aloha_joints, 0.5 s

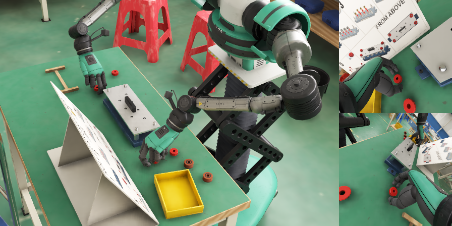R joints 77 53 -86 79 118 -66 -81, 506 -216 17, 0 0 -100, -8 100 0, 37, tips 15 21 125, 24 73 126, 6 73 125, -10 41 66, -21 39 60. L joints 92 66 -111 119 36 -53 76, 485 224 17, 0 0 -100, -100 0 0, 39, tips 15 -20 124, 24 -73 126, 6 -73 125, -10 -41 66, -22 -39 59. Torso joints 245. Base. Camera 997 1161 1053, -40 -67 -62, -88 48 5
[1.607, 1.147, -1.945, 2.076, 0.624, -0.924, 1.332, 0.40, 0.015, -0.020, 0.124, 0.024, -0.073, 0.126, 0.006, -0.073, 0.125, -0.010, -0.041, 0.066, -0.022, -0.039, 0.059, 1.351, 0.923, -1.508, 1.383, 2.061, -1.144, -1.406, 0.38, 0.015, 0.021, 0.125, 0.024, 0.073, 0.126, 0.006, 0.073, 0.125, -0.010, 0.041, 0.066, -0.021, 0.039, 0.060, 0.245, 0.000, 0.000, 0.000]

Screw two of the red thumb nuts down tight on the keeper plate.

[1.606, 1.147, -1.944, 2.082, 0.621, -0.929, 1.336, 0.27, 0.015, -0.025, 0.124, 0.024, -0.065, 0.126, 0.006, -0.067, 0.125, -0.010, -0.041, 0.066, -0.021, -0.039, 0.059, 1.350, 0.920, -1.508, 1.384, 2.058, -1.141, -1.402, 0.24, 0.015, 0.029, 0.125, 0.024, 0.065, 0.126, 0.006, 0.066, 0.125, -0.010, 0.041, 0.066, -0.021, 0.039, 0.060, 0.245, 0.000, 0.000, 0.000]
